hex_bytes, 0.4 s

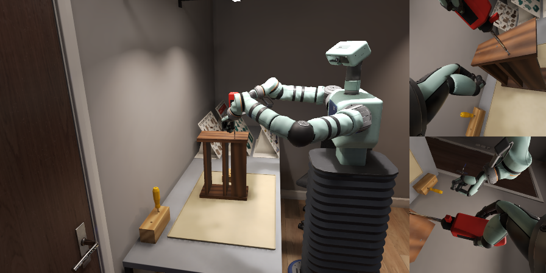R 137 301 1410, -78 50 38, -52 -18 -83, 32, tips -6 17 101, 18 60 105, 5 65 105. L 90 413 1295, -3 100 4, 62 5 -78, 0, tips 29 -54 86, 17 -35 53, 5 -33 53. Base. Camera 821, -1 31 95, 100 4 0

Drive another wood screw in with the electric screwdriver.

8097FE80C800800800CA4800800800800800800800800800800800800800800800FFF800800800800800800800800800800800800
